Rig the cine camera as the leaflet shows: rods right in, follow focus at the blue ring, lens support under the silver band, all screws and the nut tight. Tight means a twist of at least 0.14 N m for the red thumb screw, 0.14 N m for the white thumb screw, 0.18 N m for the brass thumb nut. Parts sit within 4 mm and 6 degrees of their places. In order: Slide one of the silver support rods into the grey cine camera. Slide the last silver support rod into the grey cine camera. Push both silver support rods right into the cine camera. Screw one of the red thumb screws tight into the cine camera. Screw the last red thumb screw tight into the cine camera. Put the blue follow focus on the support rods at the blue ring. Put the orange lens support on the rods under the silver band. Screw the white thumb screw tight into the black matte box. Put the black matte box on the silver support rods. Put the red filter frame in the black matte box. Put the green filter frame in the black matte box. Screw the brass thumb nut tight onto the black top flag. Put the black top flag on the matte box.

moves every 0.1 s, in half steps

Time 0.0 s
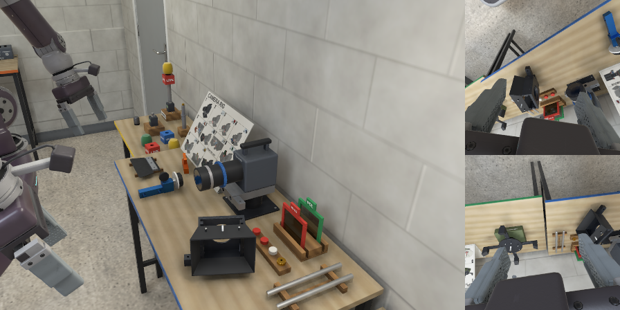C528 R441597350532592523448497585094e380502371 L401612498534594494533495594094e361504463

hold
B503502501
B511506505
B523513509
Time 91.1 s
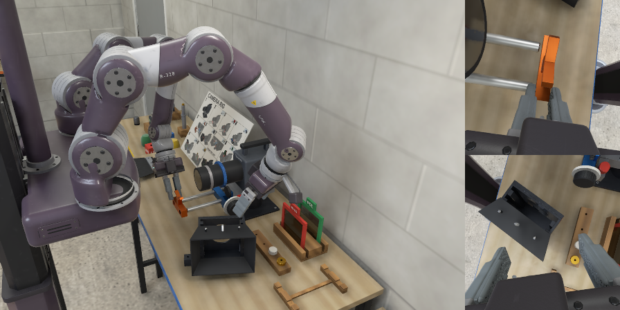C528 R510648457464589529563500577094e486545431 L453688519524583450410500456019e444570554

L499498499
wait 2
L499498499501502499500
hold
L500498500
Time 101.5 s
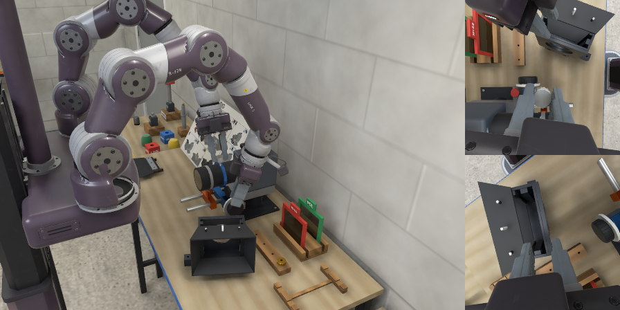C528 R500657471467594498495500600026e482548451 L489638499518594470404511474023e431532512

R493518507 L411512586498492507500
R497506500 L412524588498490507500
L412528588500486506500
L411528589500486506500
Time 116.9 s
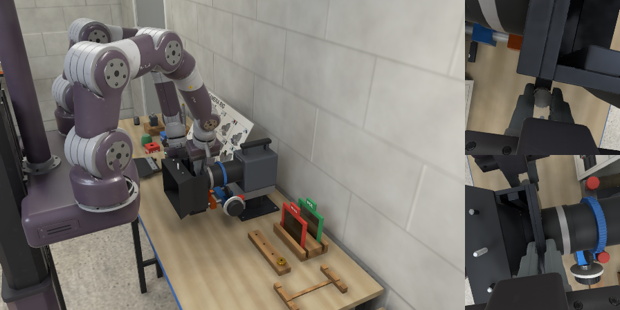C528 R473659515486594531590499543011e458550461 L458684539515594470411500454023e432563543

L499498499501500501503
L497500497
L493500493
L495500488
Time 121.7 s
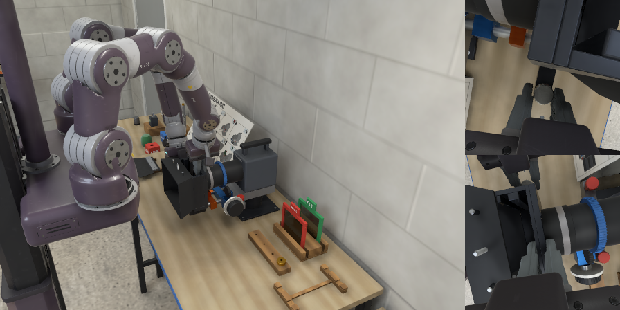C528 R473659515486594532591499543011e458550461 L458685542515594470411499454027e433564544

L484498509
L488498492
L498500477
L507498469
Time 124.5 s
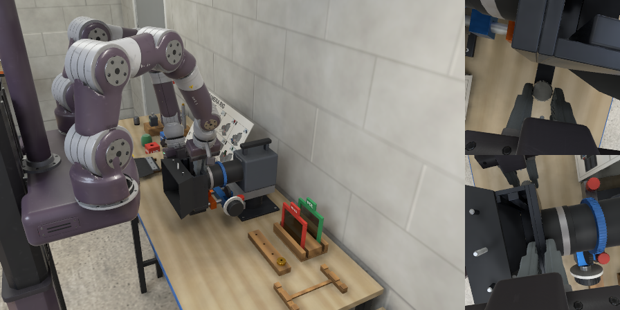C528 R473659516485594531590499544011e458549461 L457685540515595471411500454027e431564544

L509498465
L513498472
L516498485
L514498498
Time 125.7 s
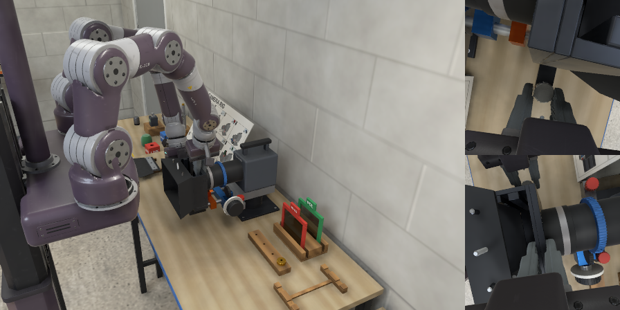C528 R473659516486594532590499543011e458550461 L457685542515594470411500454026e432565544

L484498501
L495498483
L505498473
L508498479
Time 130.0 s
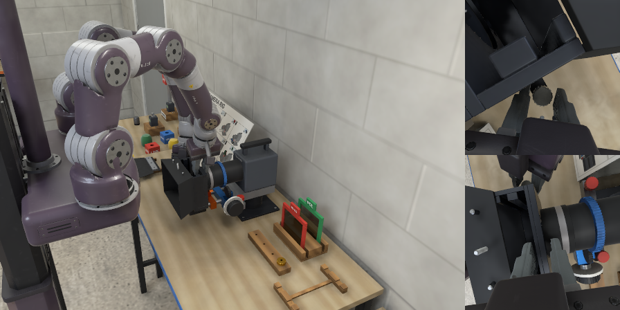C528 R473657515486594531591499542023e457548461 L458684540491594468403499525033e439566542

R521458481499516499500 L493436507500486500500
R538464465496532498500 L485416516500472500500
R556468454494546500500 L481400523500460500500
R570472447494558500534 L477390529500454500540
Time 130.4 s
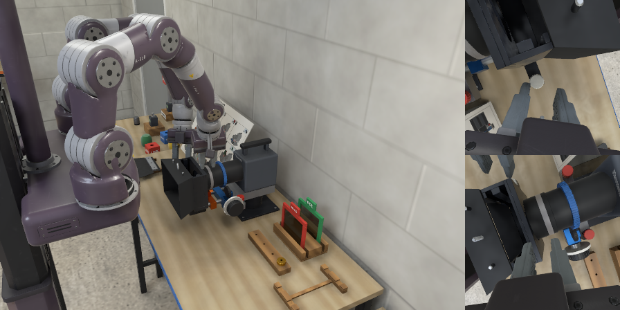C528 R481649509494595532598499522023e458541455 L456667543498594467400500506033e430551541

R585478442493566498500 L474386531499450501540
R598486441494572497500 L474390531499450501540
R607500443496576498500 L477402529499456501521
R613514446497576497500 L483418523499466501500
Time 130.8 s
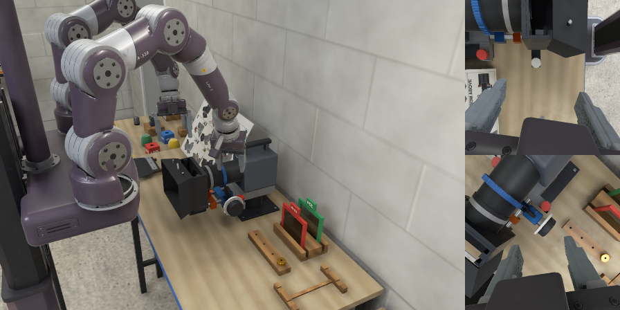C528 R501647498510596527596499471057e464537452 L451644550511594469404501471094e416535537

R618528452502574496500 L488440516499476501500
R618536457503570494500 L491462511499484501500
R612538460506566495500 L496482504499492501500
R604534465507560493500
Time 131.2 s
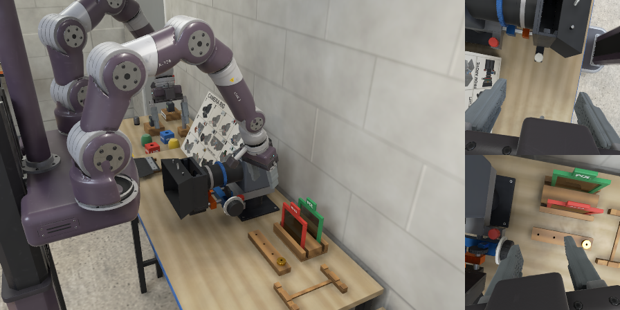C528 R526654489524595520569498427057e477544453 L449635553515594470409501458094e411530534

R586532470509550492500
R568530476507538493500
R545530487504524496500
R526526496503512497500
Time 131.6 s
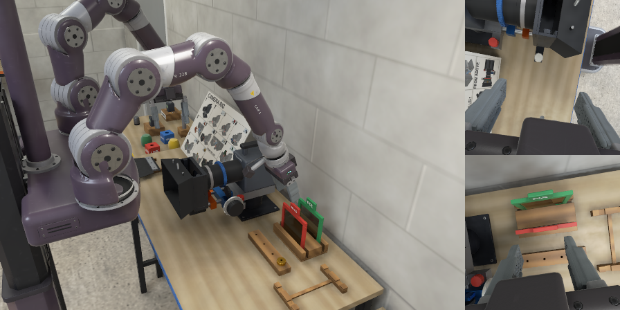C528 R541661485532593517546501411057e485552453 L449635553515594469409501458094e411530534

R511516498
hold
hold
R499500499 Le495510491
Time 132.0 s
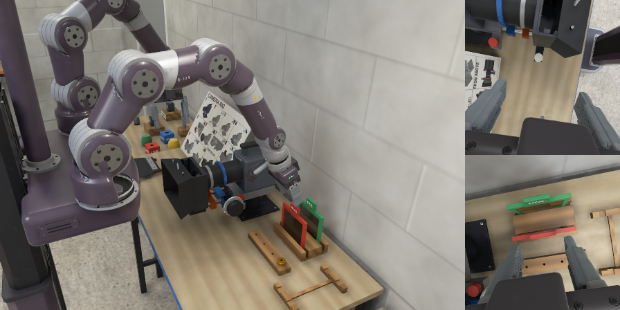C528 R542663485533593517544501410057e486554453 L449635553515594469409501458094e411530534

R503510500
R507520502
R514532503499500499500
R515546505
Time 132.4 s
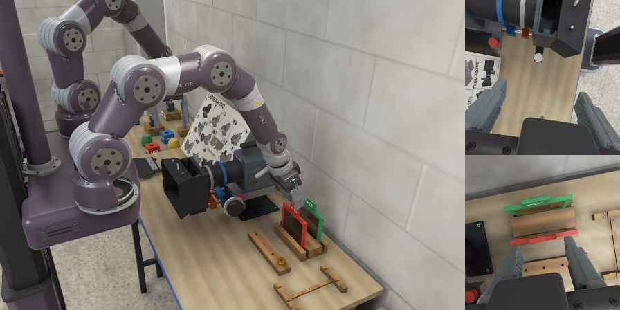C528 R544668485533593516544500410057e488559454 L449635553515594469409501458094e410531533

R514542506
R510534505
R507522502
R503510500
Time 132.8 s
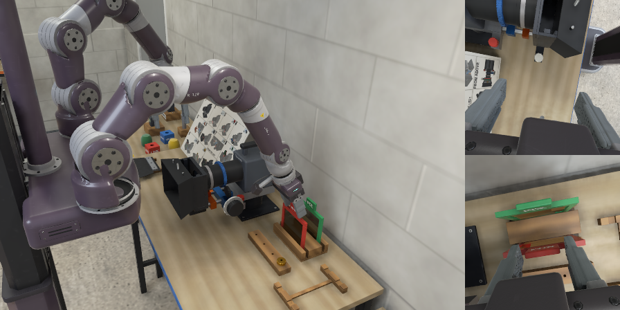C528 R547676487533593516544500410057e491566456 L449635553515594469409501458094e410531533

R500502500
R499500499
hold
R499498499500500500472
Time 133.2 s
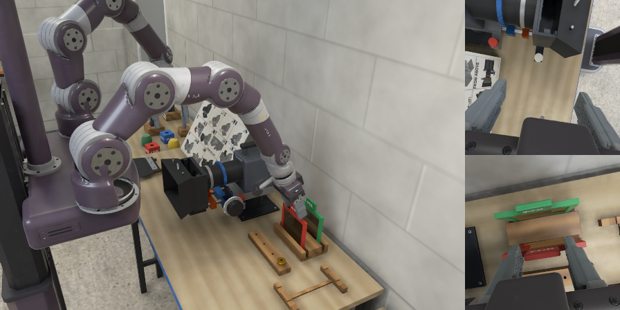C528 R547676487533593516544500410057e491567456 L449635553515594469409501458094e410531533

R499498499
hold
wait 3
R499480499
R499460499
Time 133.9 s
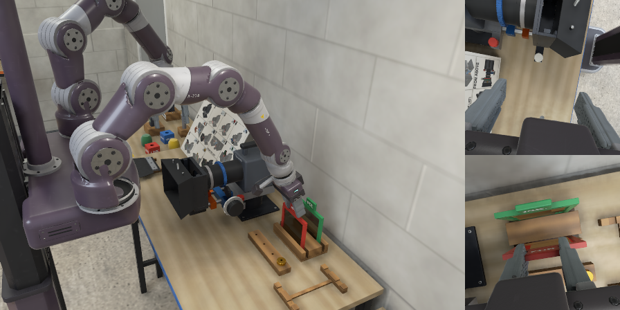C528 R547675487533593516544500410043e491566456 L449635553515594469409501458094e410531533

R494442500
R486430499
R466422501501504501500
R440418503501506501500
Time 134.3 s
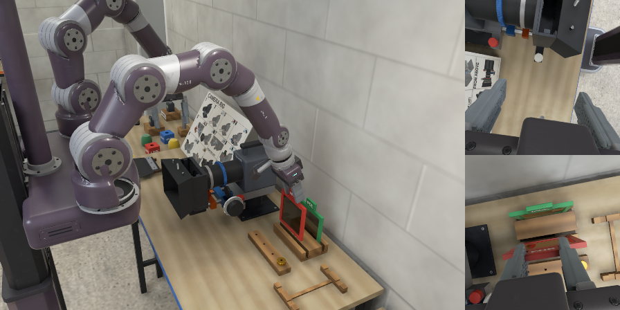C528 R544661487533593516543501410043e485554454 L449635553515594469409500458094e410531533

R420414505503508503500
R411406506503508503500
R408404506503508503500
R408406506503508503500
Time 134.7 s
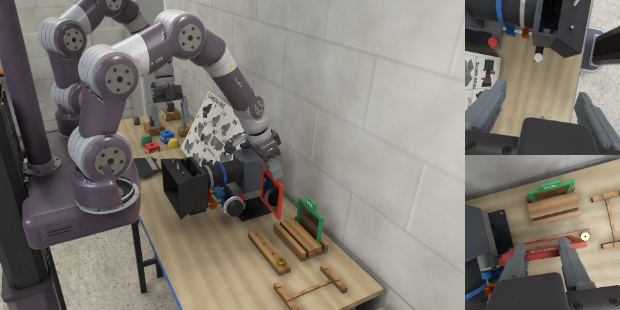C528 R529644488533593516538502408043e468537450 L449635553515594469409500458094e410531533

R408406508503508503500 L499498499
R406410513503506503500
R401422525
R398434539e439462483 Le500502500
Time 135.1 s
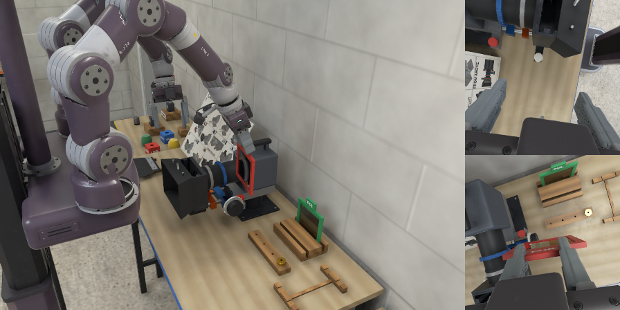C528 R506623492533593516534504406043e450526442 L449635553515594469409500458094e410531533

R394452556499496501500
R393470567497492500500
R396484576497488500500
R403494578497488500500
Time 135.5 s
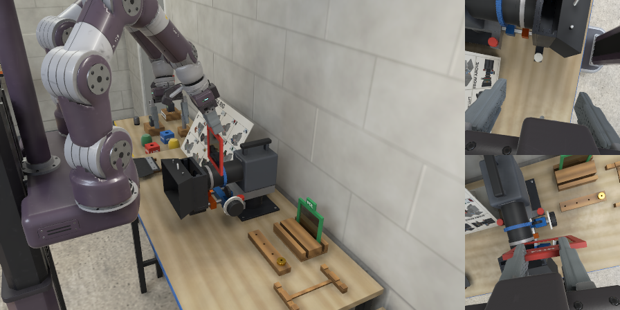C528 R484616505534593515538501408043e441523444 L449635553515594469409500458094e410531533

R419508568500488500500
R437520552500492500500
R462528532
R481530518501498501500
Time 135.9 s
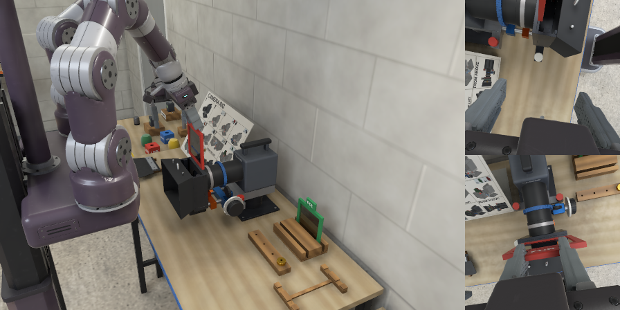C528 R471619517534593515543499410043e438526452 L449635553515594469409501458094e410531533

R493518507501498501500
hold
hold
hold
R497498497
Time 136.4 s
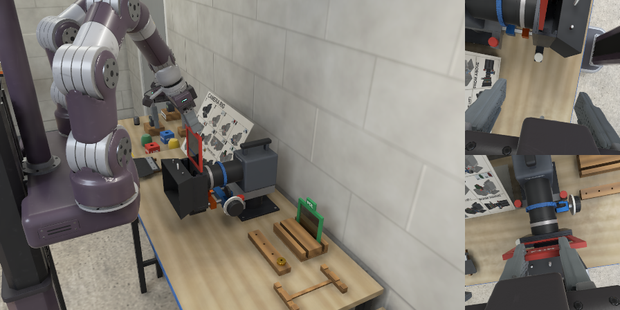C528 R470622518533593516544500410043e439527454 L449635553515594469409501458094e410531533

R496498498500498497500
R499500499
R499504499500500500500
R497506497
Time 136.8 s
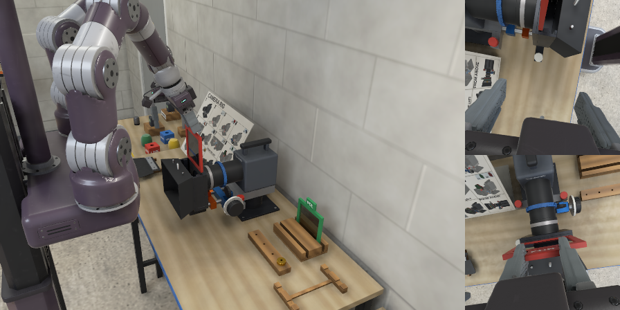C528 R469623518533593516544499410043e438527454 L449635553515594469409501458094e410531533

R499506496
R499506496
R499508496
R500510497
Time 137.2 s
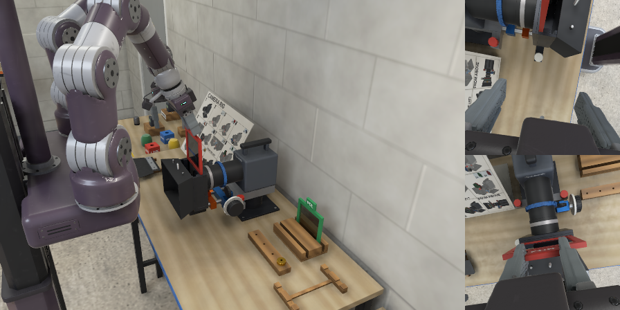C528 R469625518533593516544500410043e439528455 L449635553515594469409501458094e410531533

R499510499
R499508499
hold
hold
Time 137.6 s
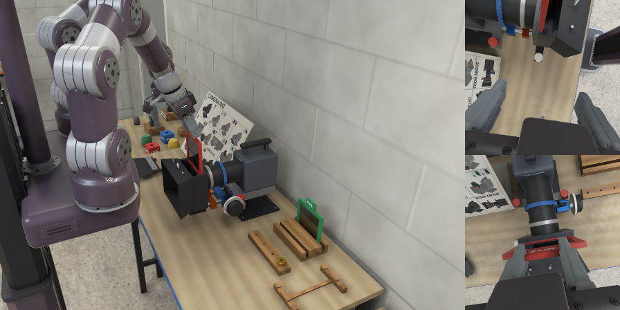C528 R469627518533593516544499410043e439529456 L449635553515594469409501458094e410531533

R499512496
R500530497
R500544497
R500550497
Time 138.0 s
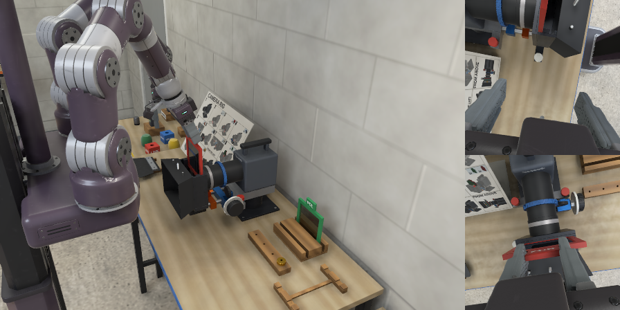C528 R470633518533593516544500410043e439532459 L449635553515594469409501458094e410531533

R500554497
R500552497
R500552497
R500550497
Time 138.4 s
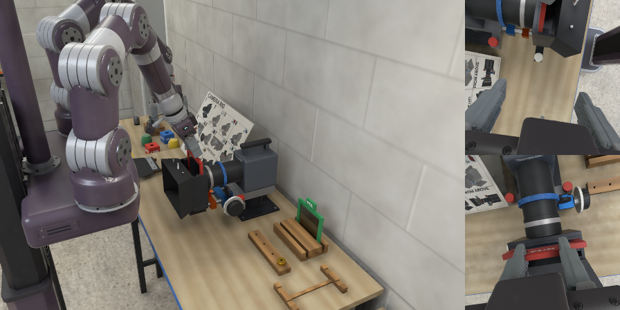C528 R470645518533593516544499410043e441538464 L449635553515594469409501458094e410531533

R500540497
R500528497
R499518496
R500510497
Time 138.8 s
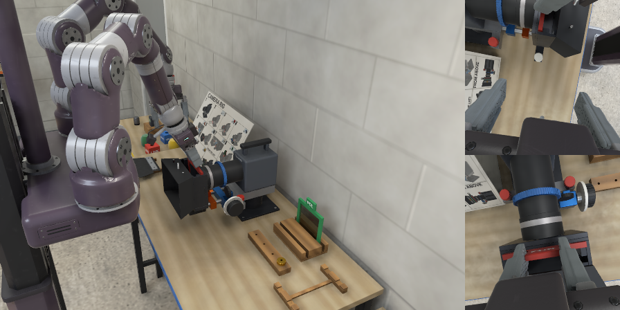C528 R470652518534593516544499410043e441543467 L449635553515594469409501458094e410531533

hold
hold
R499500499
hold
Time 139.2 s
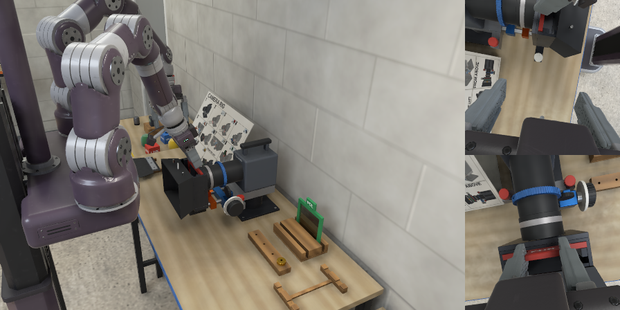C528 R470653518534593516544499410043e441544467 L449635553515594469409501458094e410531533

R500500497501500501514
R500500497501500501512
hold
hold
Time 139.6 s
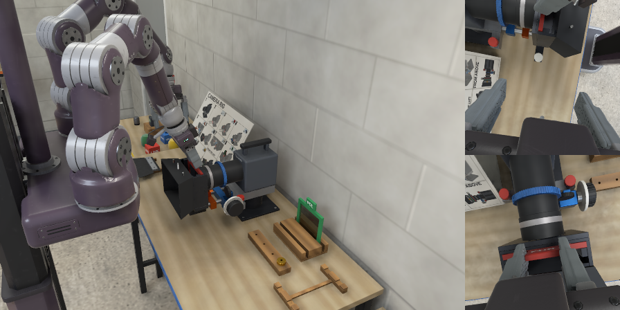C528 R470653518533593516544499410051e441544467 L449635553515594469409501458094e410531533

hold
hold
R497488497
R496470496
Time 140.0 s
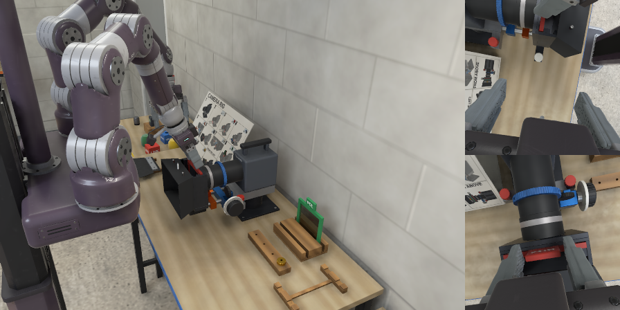C528 R470651518533593516544500410055e441543467 L449635553515594469409501458094e410531533

R514462482503502500500
R546468461507504502500
R578478443510504505500
R604488421510508505500
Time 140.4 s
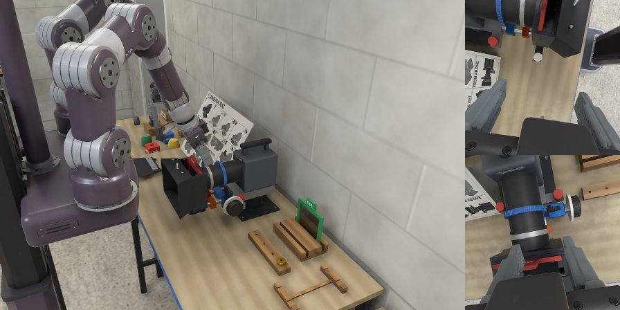C528 R481645510531593521542507410055e445537459 L449635554515594469409501458094e410531533

R614494426511506503503
R616504435507504502500
R617512450
R621516463
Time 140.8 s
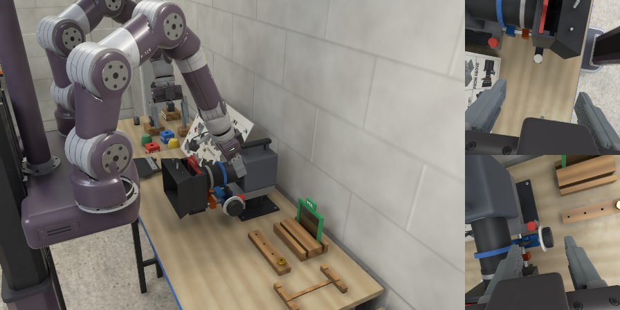C528 R506647498529592526540513409058e460535455 L449635553515594469409501458094e410531533

R607518472496500498500
R580514481
R560508489496500496500
R550506492496498496500
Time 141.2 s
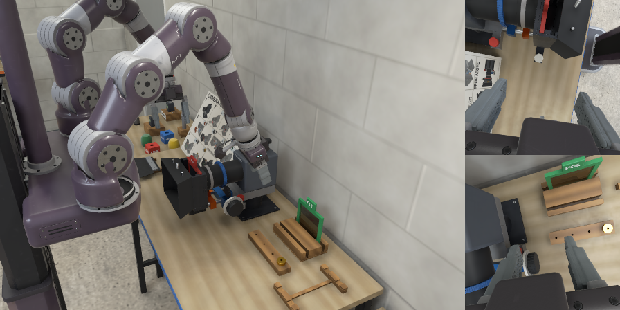C528 R520651495530593524540510409058e476537458 L450635553515594469409501458094e410531533

R547506492
R550510492496498498500
R577518489493498498500
R608526485493496498500
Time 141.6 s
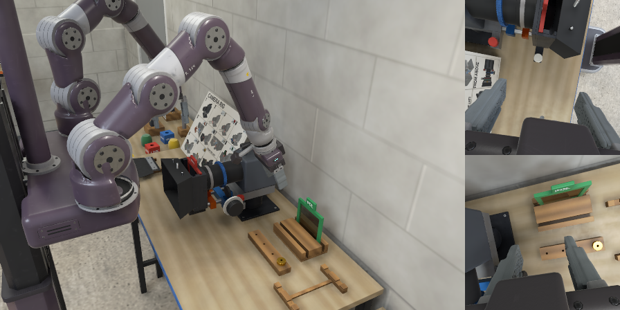C528 R535655493532593519542505409058e483542459 L449635553515594469409501458094e410531533

R617530486494496497500
R607532484494496497500
R574530489496498496500
R540530496
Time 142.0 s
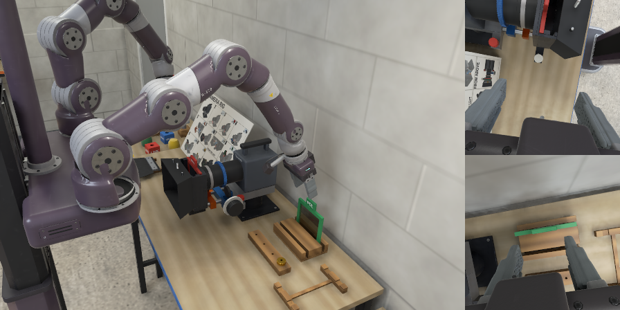C528 R555662491532593517544502410058e494555458 L450635553515594469409501458094e410531533

R514520501
R503506500499500499500
hold
hold
